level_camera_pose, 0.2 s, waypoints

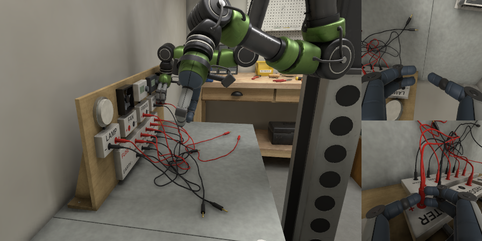R -97 289 1075, -16 86 -49, -4 -50 -87, 5, tips 0 -10 128, 12 12 131, -12 11 130. L -1 177 494, -22 97 4, -18 0 -98, 20, tips 0 19 129, 12 -18 130, -12 -18 130. Base. Camera 1252, -1 33 95, 100 2 0
R476572519484586451496450413005t500500500i500500500m500500500 L500544373478597504482500402020t500500500i500500500m500500500 B500500500

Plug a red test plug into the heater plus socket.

R475572519484586451496450413000t500501500i500496499m500497500 L500544373478598504482500402020i500499500m500499500
